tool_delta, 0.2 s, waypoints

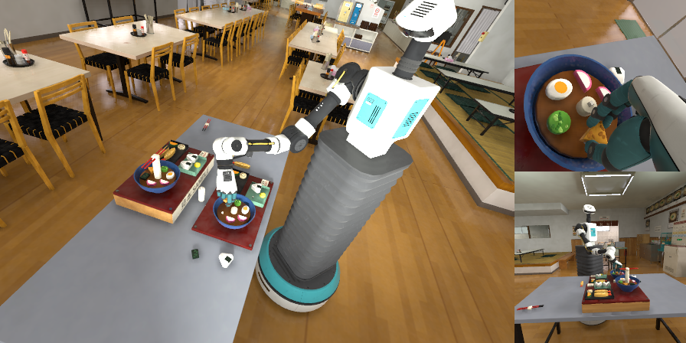R 9 737 676, 1 100 1, 29 1 -96, 17, tips 14 28 124, 24 55 126, 6 64 125, -10 43 56, -22 42 50. Base. Camera 1602, 11 64 76, 99 -17 0

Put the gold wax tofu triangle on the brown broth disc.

R500499505500500500485t505515496i497489495m501492497r500500500l500500500 B500500500
